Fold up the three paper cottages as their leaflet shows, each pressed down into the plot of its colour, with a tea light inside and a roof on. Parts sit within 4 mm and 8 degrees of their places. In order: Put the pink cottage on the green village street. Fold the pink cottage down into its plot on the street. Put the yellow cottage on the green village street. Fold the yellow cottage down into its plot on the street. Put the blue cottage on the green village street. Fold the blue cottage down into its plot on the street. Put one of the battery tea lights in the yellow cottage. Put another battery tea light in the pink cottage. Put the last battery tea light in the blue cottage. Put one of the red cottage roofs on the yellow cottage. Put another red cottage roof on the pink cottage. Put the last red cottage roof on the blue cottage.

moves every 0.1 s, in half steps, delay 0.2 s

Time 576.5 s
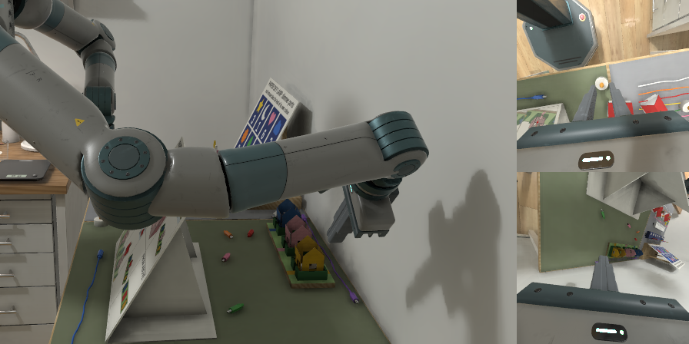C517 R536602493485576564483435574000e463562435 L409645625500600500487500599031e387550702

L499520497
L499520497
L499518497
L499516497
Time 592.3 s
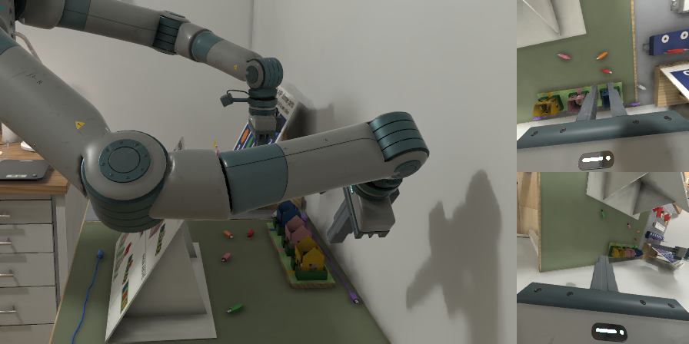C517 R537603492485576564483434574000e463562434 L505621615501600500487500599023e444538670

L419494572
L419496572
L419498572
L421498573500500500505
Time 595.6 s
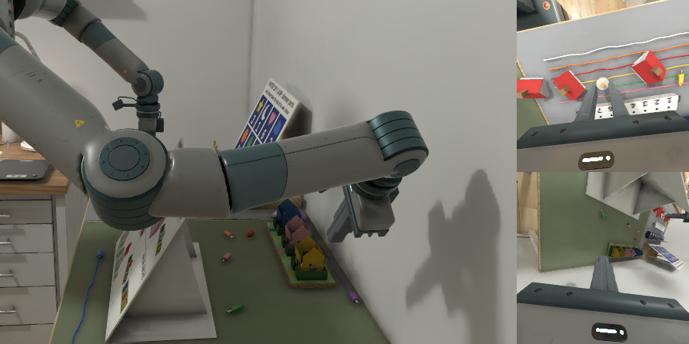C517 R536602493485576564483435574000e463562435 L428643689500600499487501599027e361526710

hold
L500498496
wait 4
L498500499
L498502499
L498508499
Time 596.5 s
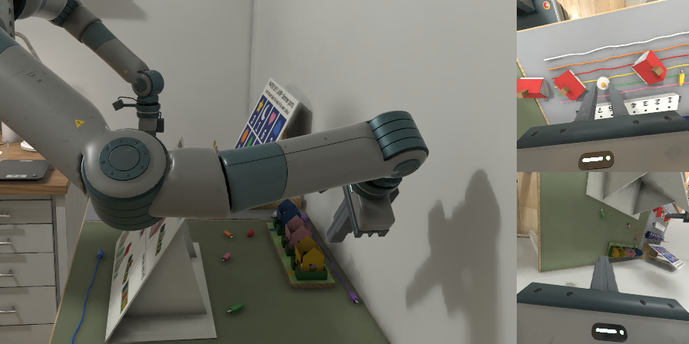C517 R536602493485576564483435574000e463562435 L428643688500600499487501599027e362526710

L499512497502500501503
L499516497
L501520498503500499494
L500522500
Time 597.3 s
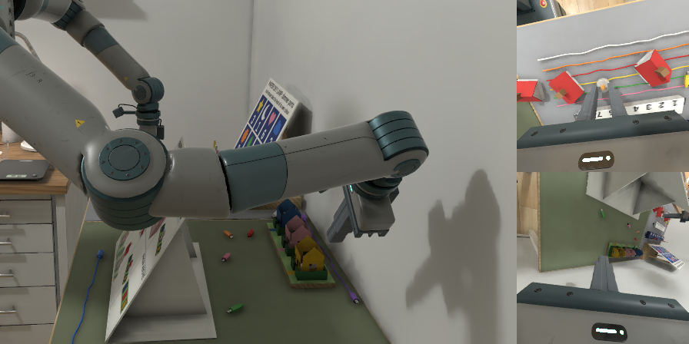C517 R536602493485576564483435574000e463562435 L428649688500600501487500599024e364528710

L498510499500500500503
hold
L498500499500500500496
hold
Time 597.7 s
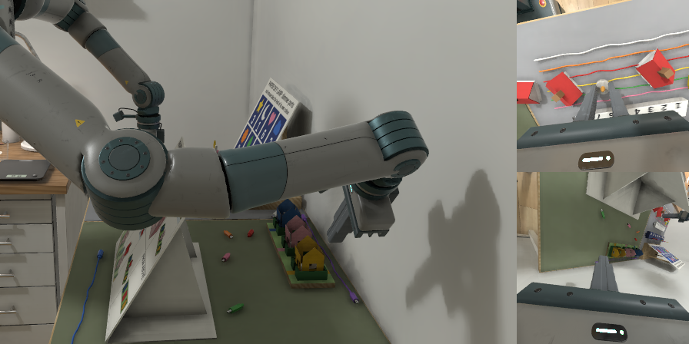C517 R536602493485576564483435574000e463562435 L428651688500600500487500599027e366529710

hold
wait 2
L498498499501500498496
hold
L496498498500500500496
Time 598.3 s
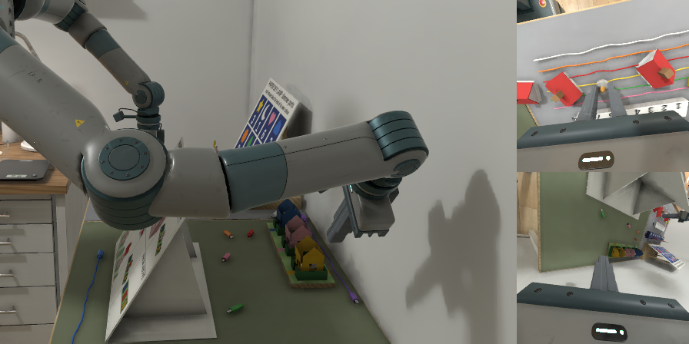C517 R536602493485576564483435574000e463562435 L428651688500600500487500599023e366529710

hold
L499498497500500500496
hold
L499498497500500500497
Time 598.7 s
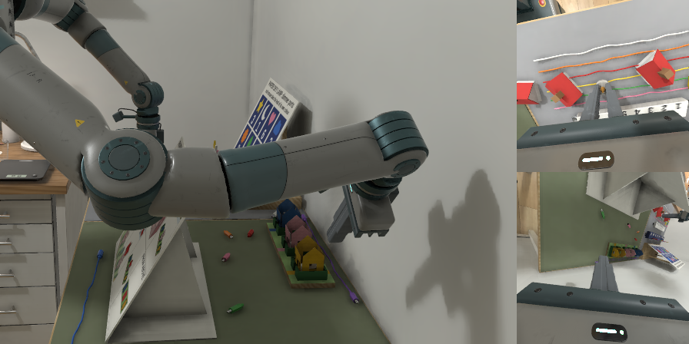C517 R536602493485576564483435574000e463562435 L428651688500600500487500599015e366529710

L498498499
hold
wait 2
L498488499
L498478499
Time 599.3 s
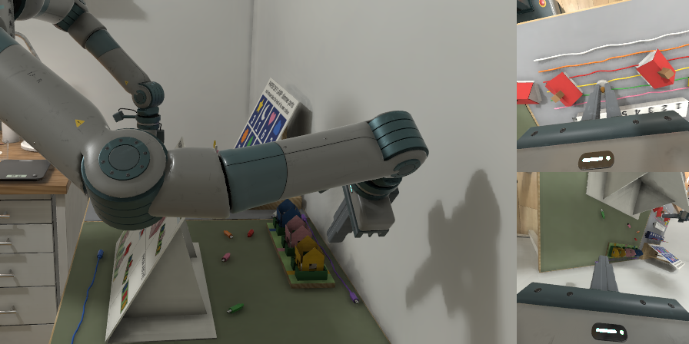C517 R536602493485576564483435574000e463562435 L428651688500600500487500599011e366529710

L499460497
L500448496
L509434489
L522426479
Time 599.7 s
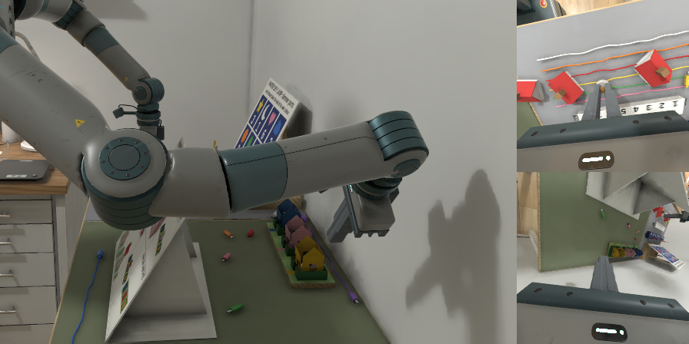C517 R536602493485576564483435574000e463562435 L428648688500600500487500599011e365528710

L535424469
L541424461
L547428457
L550436454
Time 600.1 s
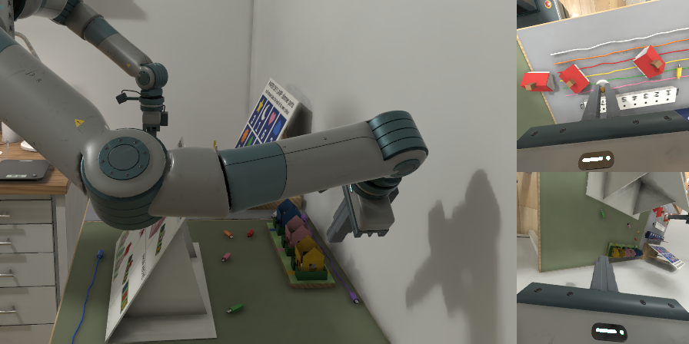C517 R536602493485576564483435574000e463562435 L431638686500600500487500599011e363525710

L555450447
L559464443
L563478435
L565488434e586518487
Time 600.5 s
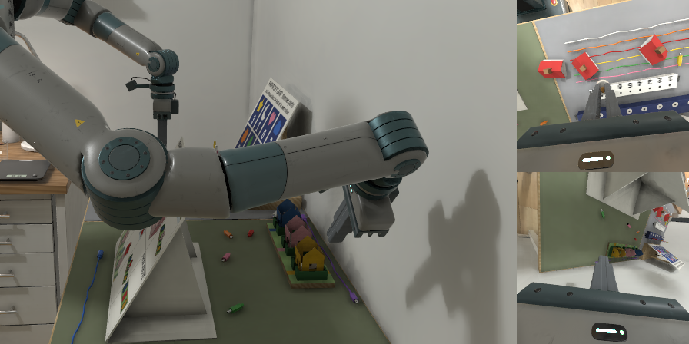C517 R536602493485576564483435574000e463562435 L440626678500600500487500599011e368525710

L565490434
L567490435
L568488433
L569490431
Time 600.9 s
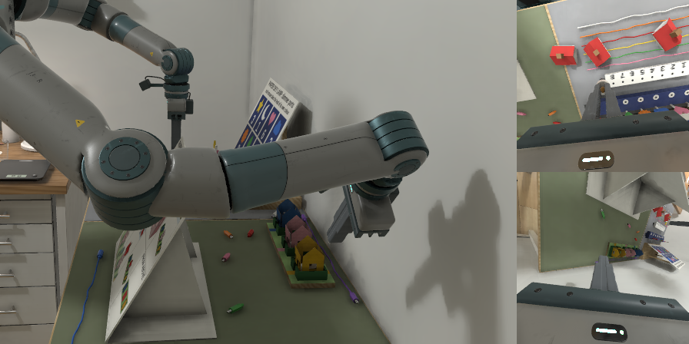C517 R537602493485576564483435574000e463562435 L451624667500600500487500599011e380528708

L569488431
L569486430
L569486431
L567488431
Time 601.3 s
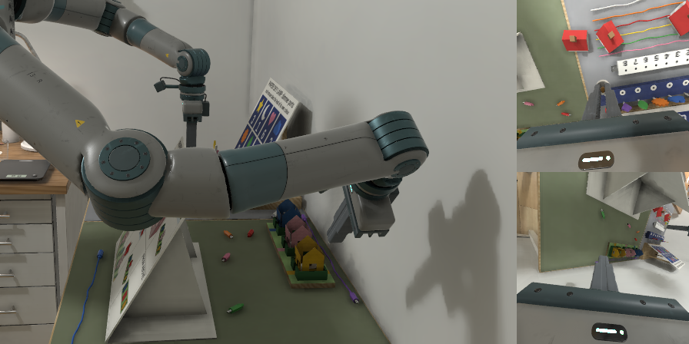C517 R536602493485576564483435574000e463562435 L463623656500600500487500599011e394531705

L566492433
L564492432e584508456
L567494435
L570494439
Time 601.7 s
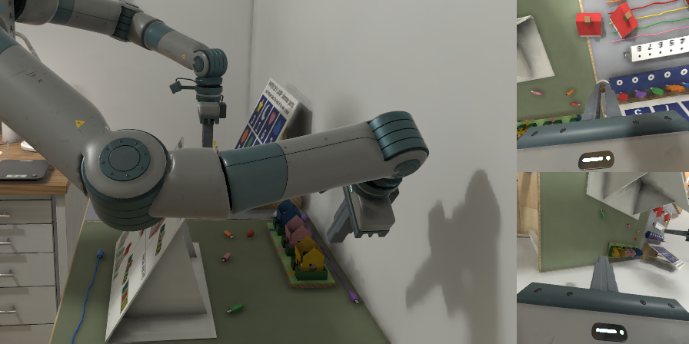C517 R537603493485576564483435574000e463562435 L473622647500600500487500599011e408534699

L576500445
L580504450
L583508453499500497500
L585508454
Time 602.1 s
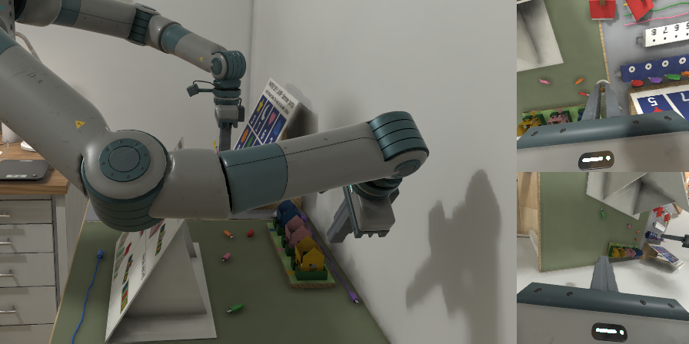C517 R537603492485576564483435574000e463562435 L486621636499600500487500599011e421535691

L586508456
L585506458
L585504458
L585504460
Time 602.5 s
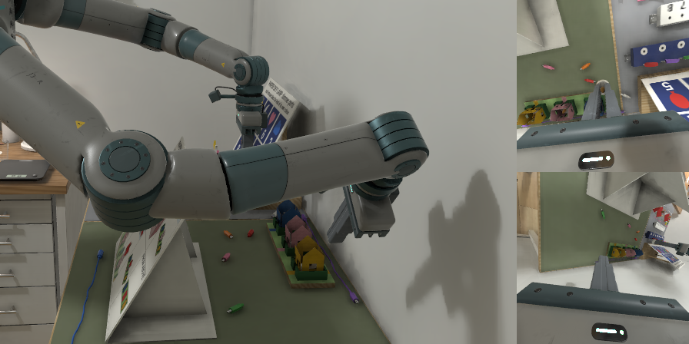C517 R537603492485576564483435574000e463562435 L500623628500600500487500599011e433537681

L583508464
L580514471
L573522481
L562528492
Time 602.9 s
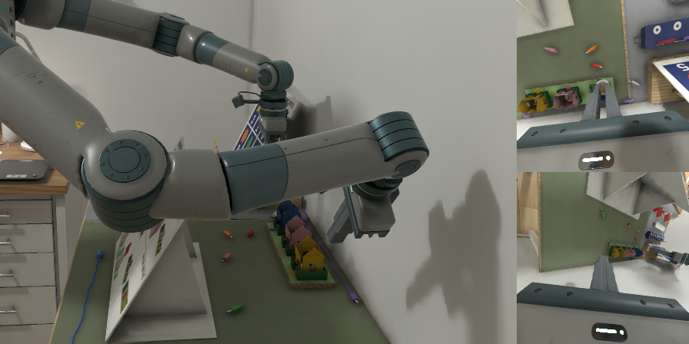C517 R537603492485576564483435574000e463562434 L515624622500600500487500599011e443539670

L548526501
L533522505
L517514505
hold
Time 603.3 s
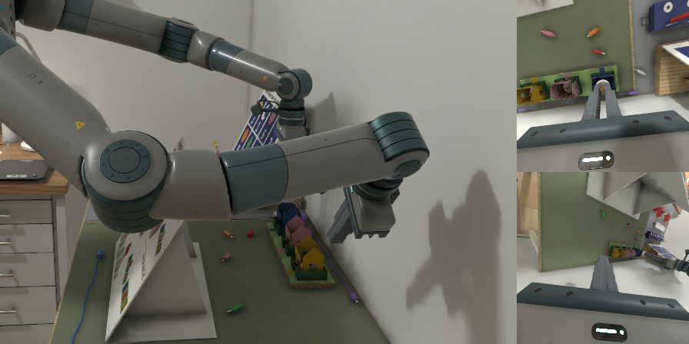C517 R537603492485576564483435574000e463562434 L525629621500600500487500599011e450541659

hold
hold
hold
hold
hold
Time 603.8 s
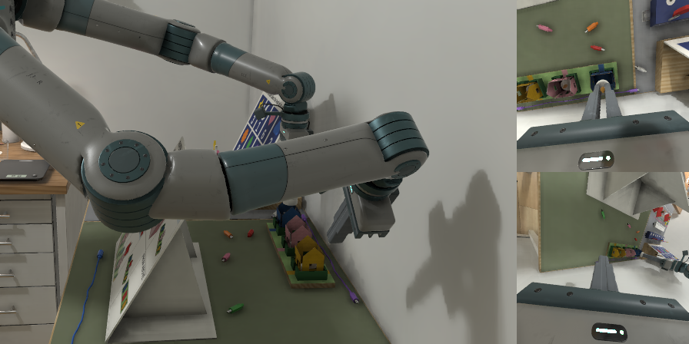C517 R537603492485576564483435574000e463562434 L527630621501600500487500599011e451542657

L497498503
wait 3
L497500501
L496504500
L496512500502500501500
L494518499
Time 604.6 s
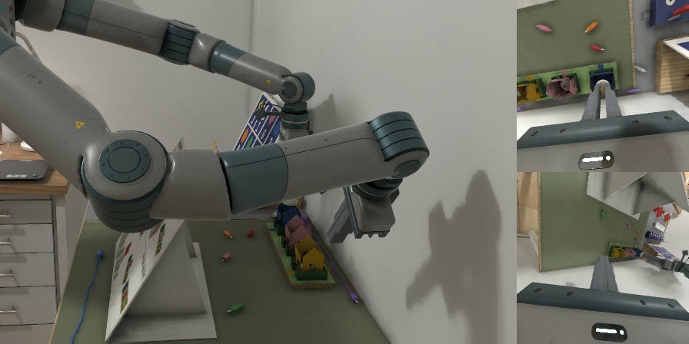C517 R537603492485576564483435574000e463562434 L527630621501600500487500599011e451542657

L496522498
L496526498
L497530501500500500500
L497532501
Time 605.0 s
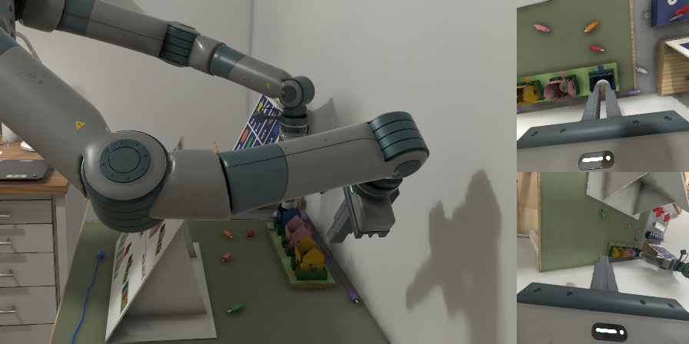C517 R537603492485576564483435574000e463562434 L526633621500600501487499599011e451544656

L497532503
L497530503
L497530501
L496530498
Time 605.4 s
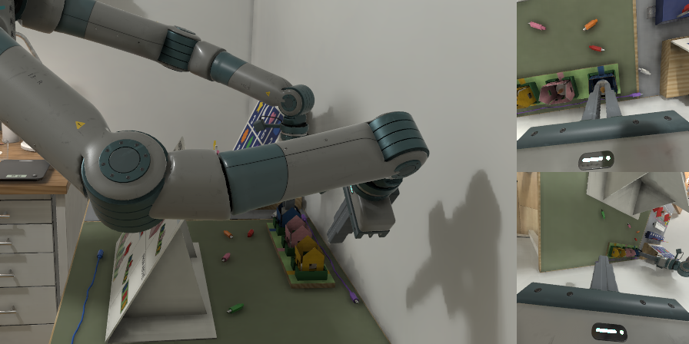C517 R537603492485576564483435574000e463562434 L526638621500600501487499599011e451546654

L496528500
L496526500
L497520501
L497514501
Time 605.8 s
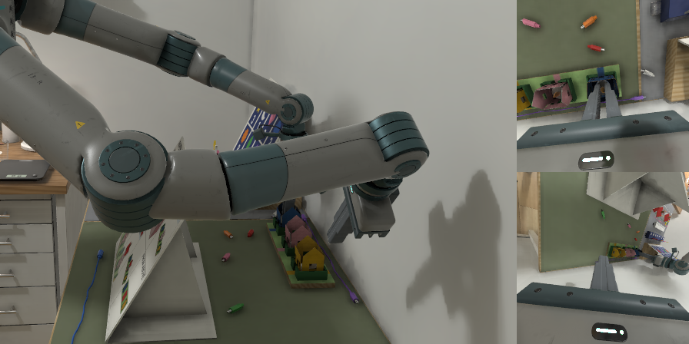C517 R537603492485576564483435574000e463562434 L526644621500600501487499599011e451549653

hold
hold
hold
hold
